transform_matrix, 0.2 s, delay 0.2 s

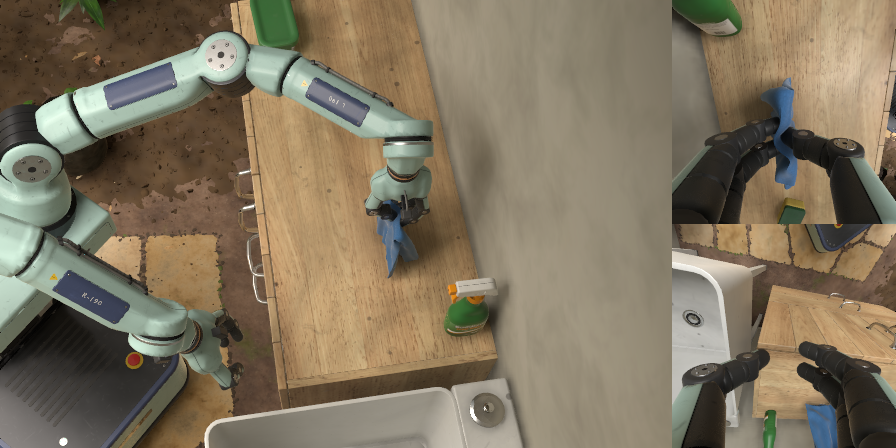R 560 178 943, 18 31 -93, -79 61 5, 36, tips 0 -30 176, 15 28 178, -15 29 178. L 648 590 974, 0 -1 -100, -71 -71 1, 0, tips 0 7 173, 15 -10 177, -15 -9 176. Camera 1002 -119 2509, -25 36 -90, 81 59 1
right matrix: -0.588 -0.789 0.176 0.560 -0.728 0.611 0.309 0.178 -0.351 0.054 -0.935 0.943; gripper: 0.036; thumb: 0.000 -0.030 0.176; index: 0.015 0.028 0.178; middle: -0.015 0.029 0.178
left matrix: 0.707 -0.707 -0.001 0.648 -0.707 -0.707 -0.007 0.590 0.004 0.006 -1.000 0.974; gripper: 0.000; thumb: 0.000 0.007 0.173; index: 0.015 -0.010 0.177; middle: -0.015 -0.009 0.176

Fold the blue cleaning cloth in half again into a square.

right matrix: -0.588 -0.789 0.176 0.560 -0.728 0.611 0.309 0.178 -0.352 0.053 -0.935 0.943; thumb: 0.000 -0.029 0.176; middle: -0.015 0.028 0.178
left matrix: 0.707 -0.707 0.020 0.602 -0.708 -0.706 0.022 0.545 -0.001 -0.030 -1.000 0.942; thumb: 0.000 -0.013 0.162; index: 0.015 0.009 0.168; middle: -0.015 0.008 0.168
